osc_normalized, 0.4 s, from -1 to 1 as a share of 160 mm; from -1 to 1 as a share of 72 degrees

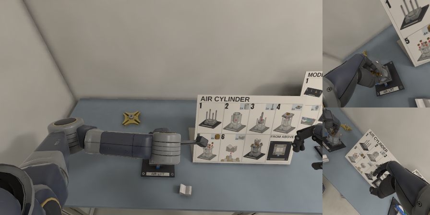R 403 -293 290, 0 0 -100, 87 50 0, 34, tips 15 22 125, 23 71 125, 6 71 125, -10 41 66, -21 39 60. L 414 87 133, 0 0 -100, -93 -37 0, 2, tips 15 -34 124, 16 -57 126, 7 -45 63, -10 -42 56, -22 -42 51. Base. Head 15 45. Camera 112 20 667, 68 18 -71, 26 -97 0

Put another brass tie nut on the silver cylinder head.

[-0.001, 0.000, 0.000, 0.000, 0.000, 0.000, 0.29, 0.000, 0.000, 0.000, 0.000, 0.000, 0.000, 0.000, 0.000, 0.000, 0.000, 0.000, 0.000, 0.000, 0.000, 0.000, 0.001, -0.003, -0.001, 0.003, 0.002, -0.368, 1.00, 0.020, -0.125, -0.082, 0.024, 0.111, -0.084, 0.000, 0.000, 0.007, 0.001, -0.005, 0.008, -0.003, 0.000, 0.007, 0.000, 0.000, 0.000, 0.000, 0.000]
